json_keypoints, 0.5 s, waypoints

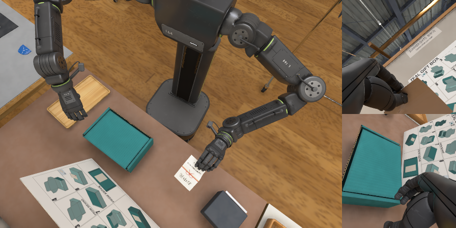R 568 -184 163, -8 -12 -99, 58 80 -14, 38, tips 13 14 104, 18 65 105, 3 65 105, -11 66 102, -24 67 92. L 531 294 175, 88 -19 -45, -44 9 -90, 0, tips 12 -36 104, 17 -44 106, 3 -45 105, -10 -41 101, -23 -40 91. Base. Camera 709 240 861, -39 -16 -91, -50 87 6
{"right": {"points": [577.7, -170.4, 281.5, 550.9, -207.9, 167.0, 584.5, -161.0, 158.6], "thumb": [12.5, 14.1, 104.2], "index": [17.7, 64.9, 105.2], "middle": [3.3, 65.0, 104.9], "ring": [-10.8, 65.6, 102.2], "little": [-23.5, 67.1, 91.8]}, "left": {"points": [425.6, 316.8, 228.9, 526.3, 295.0, 166.5, 535.0, 293.1, 184.4], "thumb": [12.1, -35.8, 104.2], "index": [16.5, -43.6, 105.8], "middle": [2.9, -45.1, 105.0], "ring": [-9.8, -40.7, 101.2], "little": [-23.2, -40.5, 91.2]}, "base": [0.0, 0.0, 0.000]}

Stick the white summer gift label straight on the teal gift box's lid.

{"right": {"points": [577.8, -170.7, 281.5, 550.9, -208.3, 166.9, 584.6, -161.2, 158.5], "thumb": [12.6, 13.8, 104.2], "index": [17.7, 64.5, 105.2], "middle": [3.3, 65.0, 105.0], "ring": [-10.8, 65.4, 102.2], "little": [-23.4, 66.5, 91.7]}, "left": {"points": [426.1, 166.5, 227.3, 528.6, 149.3, 166.5, 537.1, 147.9, 184.5], "thumb": [13.8, -49.2, 98.9], "index": [16.5, -33.9, 101.9], "middle": [3.9, -41.0, 103.1], "ring": [-10.3, -40.6, 101.2], "little": [-23.3, -40.9, 91.7]}, "base": [0.0, 0.1, 0.000]}
